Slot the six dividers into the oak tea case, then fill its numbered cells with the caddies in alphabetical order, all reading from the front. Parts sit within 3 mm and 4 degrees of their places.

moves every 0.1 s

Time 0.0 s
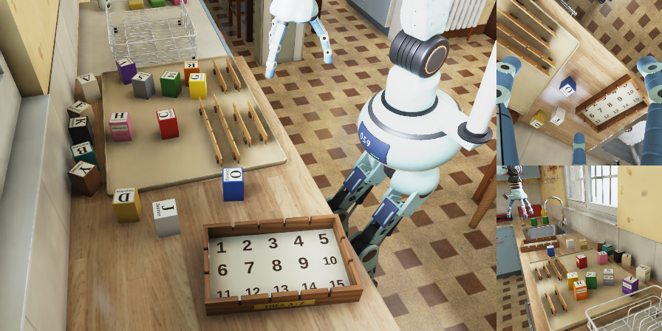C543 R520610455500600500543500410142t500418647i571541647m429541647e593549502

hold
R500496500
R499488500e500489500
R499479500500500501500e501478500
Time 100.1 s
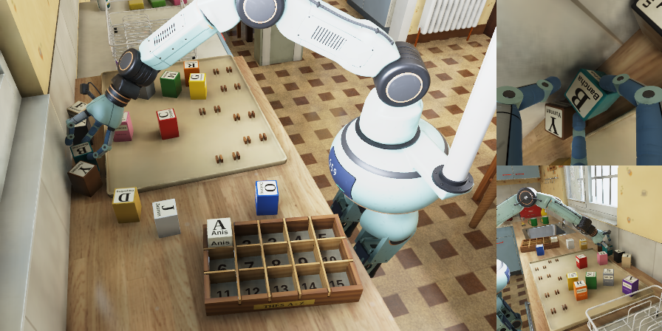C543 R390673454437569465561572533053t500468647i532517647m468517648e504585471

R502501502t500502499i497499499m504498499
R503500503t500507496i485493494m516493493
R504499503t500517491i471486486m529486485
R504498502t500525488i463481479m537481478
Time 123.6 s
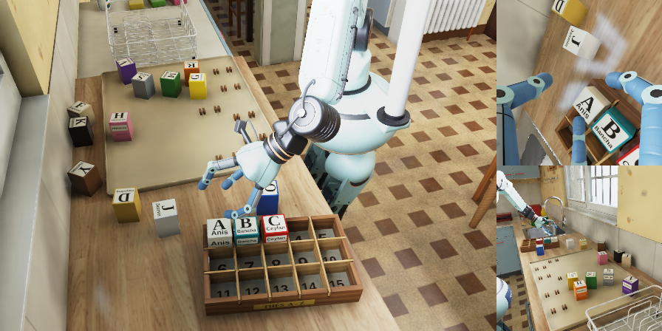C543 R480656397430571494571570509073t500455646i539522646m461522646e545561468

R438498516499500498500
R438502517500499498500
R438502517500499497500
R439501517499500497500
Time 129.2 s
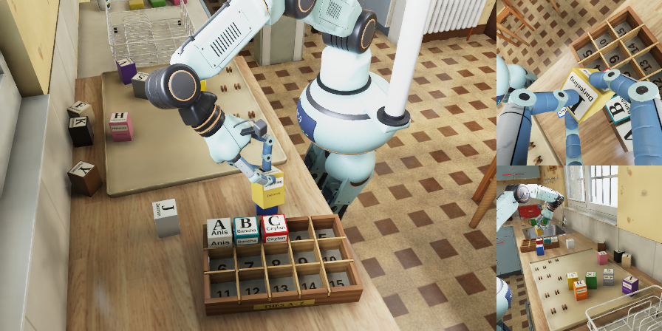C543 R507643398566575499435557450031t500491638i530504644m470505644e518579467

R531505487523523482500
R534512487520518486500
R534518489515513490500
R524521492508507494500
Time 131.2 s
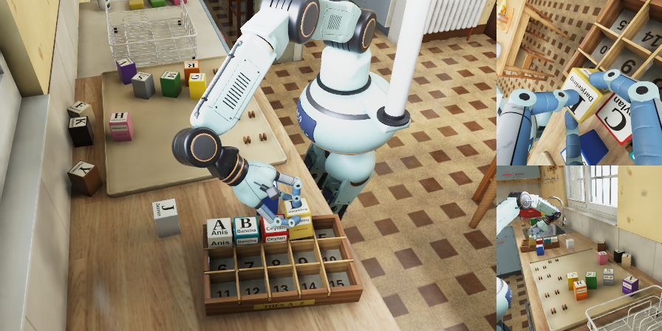C543 R521664392575566500435575486031t500491638i530504644m470505644e518589459

R503505498503500504500
hold
hold
hold
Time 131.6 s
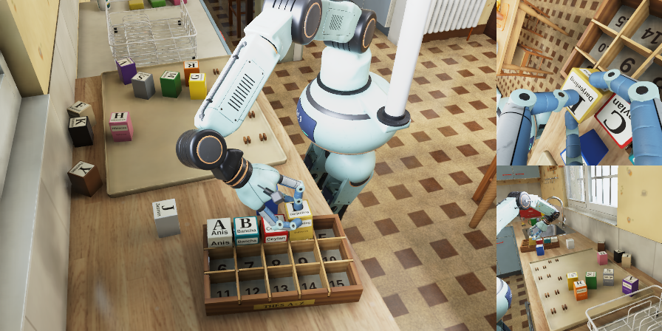C543 R522665392573568502433573488031t500491638i530504644m470505644e520589459

R503503497503501505500t500499500
R507506495506501509500i461496480
R507509496506500508500
R503511497504500505500t500502498i465493482m535492482
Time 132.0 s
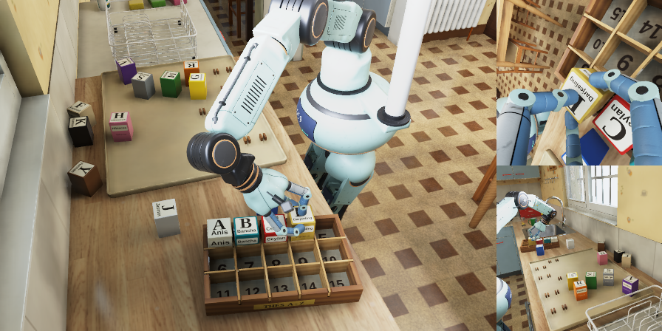C543 R524668391566575506426567493031t500490638i530504644m470505644e523589457

R501511499
R501510500t500502499
R501508500m536493483
R501505500
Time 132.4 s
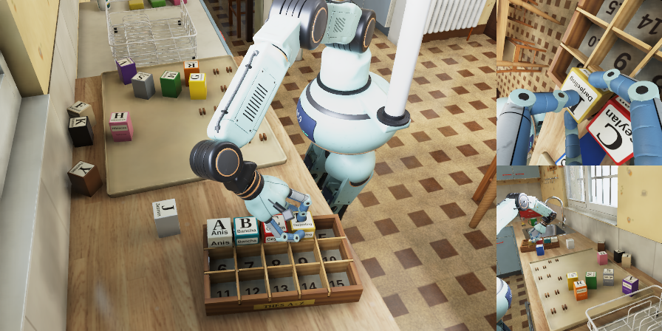C543 R524672390566575507425566494030t500491637i530503644m469504644e523591456

hold
hold
hold
R503499500i482494493m518494493
R506498500t500500499i499500500m501500500
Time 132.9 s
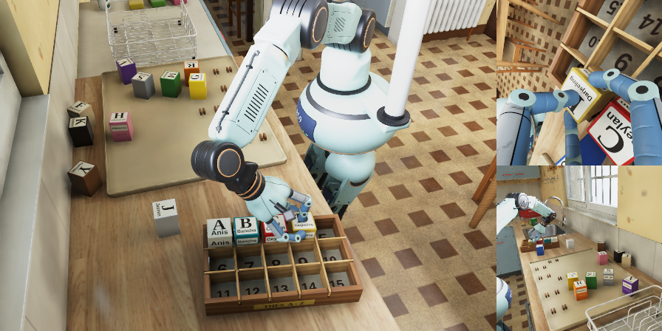C543 R525672391566575507425566494031t500491637i530503644m469503644e523591456

R507496500t500498500i502501500m498501500
R507495501t500496501i503503500m497503500
R505494501t500483505i508508501m493508501
R502492501t500476508i512512502m491515502
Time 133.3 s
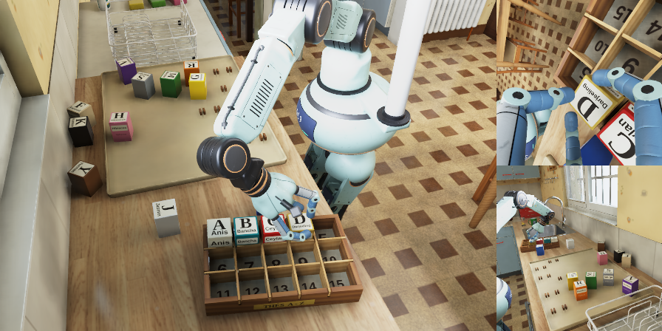C543 R527670391566575507425566494046t500481640i536508645m464509645e525588456

R500487501t500476507i505514502m496513502
R496481504t500484504i499510501m501508501
R482480514500501500500t500491502m503503501
R466482525500504500500t500493501i500504500m500503500
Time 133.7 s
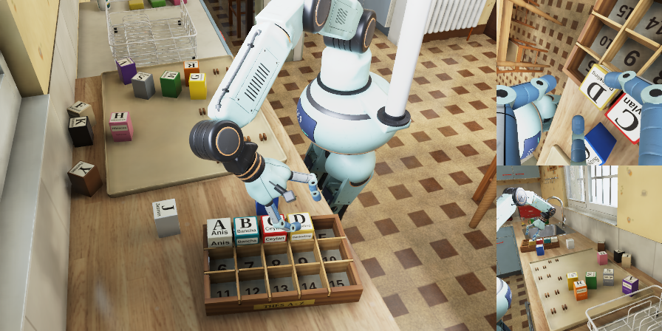C543 R522662395565575506425566495068t500460646i538520646m463520647e524583459

R454489533500509499500t500495501
R449496538500515498500m498502500
R448500539500520498500t500498500
R450501538500523498500t500499500
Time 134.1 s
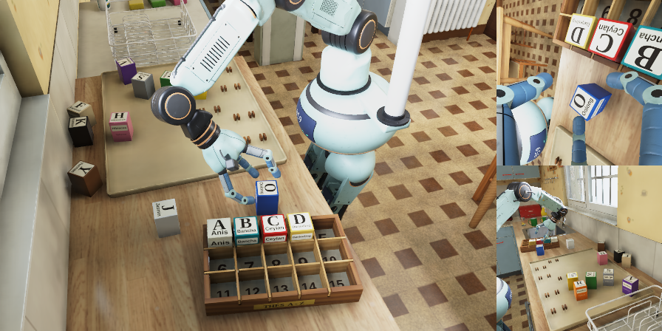C543 R501660410567574489428568513074t500455646i539522646m461522646e514577472

R450501538500524498500
R448500538500525498500
R445500539500525499500
R444501540499525499500
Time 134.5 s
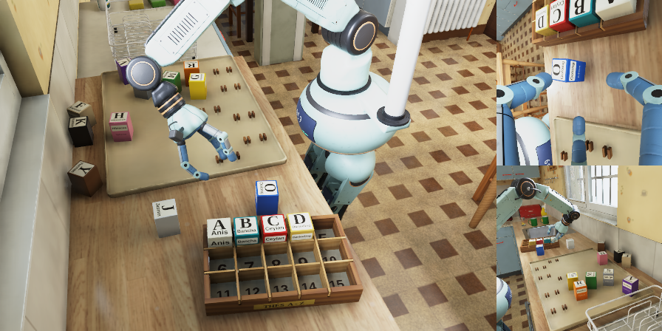C543 R477660426560572464439570538074t500455646i539522646m461522647e505573488

R445502540499525499500
R447502539499525499500
R450500537498524499500
R452498537498524499500
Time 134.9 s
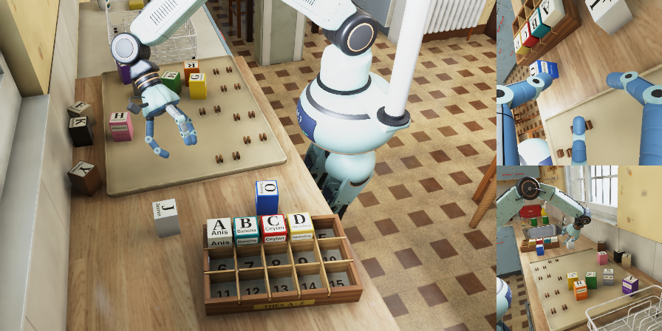C543 R454661443544569443458573555074t500455646i539522646m461522647e497573502

R453499538499524499500
R452500538499525499500
R451501537498525500500
R452500536498525500500
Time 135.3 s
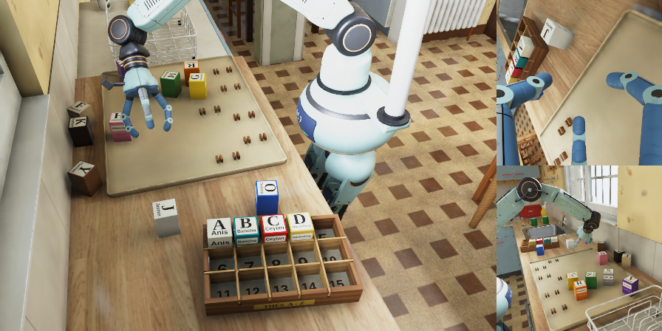C543 R436660457525567430479574564074t500455646i539522646m461522647e493574514

R452499536498525500500
R451499538498525501500
R450500538498524501500
R449500538498524501500
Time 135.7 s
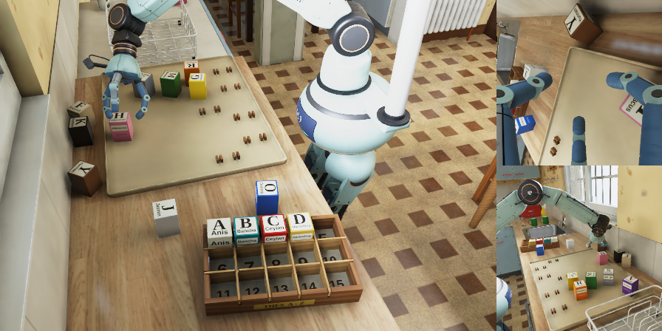C543 R411660475495564424506577564074t500455646i539522646m461522647e490577524

R450501537498525501500
R450501537498525501500
R450501539499521502500
R451502540499517502500
